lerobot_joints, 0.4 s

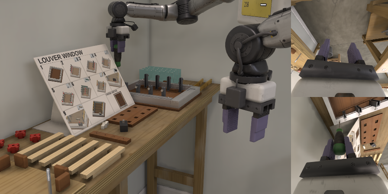R joints 38 63 -36 90 70 -93 -32, 499 -498 239, 2 2 -100, -74 67 -1, 29. L joints 32 91 -67 137 64 -66 86, 266 401 200, 0 1 -100, -57 82 0, 52. Torso joints 590. Base. Camera 527 1003 453, -10 -95 -28, -99 10 0
{"right_j1.pos": 37.9, "right_j2.pos": 63.3, "right_j3.pos": -36.3, "right_j4.pos": 90.2, "right_j5.pos": 69.7, "right_j6.pos": -93.0, "right_j7.pos": -32.2, "right_grip.pos": 30, "left_j1.pos": 31.9, "left_j2.pos": 91.5, "left_j3.pos": -66.6, "left_j4.pos": 136.8, "left_j5.pos": 63.7, "left_j6.pos": -66.3, "left_j7.pos": 86.5, "left_grip.pos": 55, "t1.pos": 589.5, "forward.pos": 0.0, "left.pos": 0.0, "turn_left.pos": 0.0}

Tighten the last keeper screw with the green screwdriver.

{"right_j1.pos": 38.3, "right_j2.pos": 63.4, "right_j3.pos": -37.1, "right_j4.pos": 90.4, "right_j5.pos": 69.7, "right_j6.pos": -92.8, "right_j7.pos": -40.2, "right_grip.pos": 21, "left_j1.pos": 31.9, "left_j2.pos": 91.4, "left_j3.pos": -66.7, "left_j4.pos": 136.8, "left_j5.pos": 63.6, "left_j6.pos": -66.3, "left_j7.pos": 86.5, "left_grip.pos": 55, "t1.pos": 589.6, "forward.pos": 0.1, "left.pos": 0.1, "turn_left.pos": 0.0}
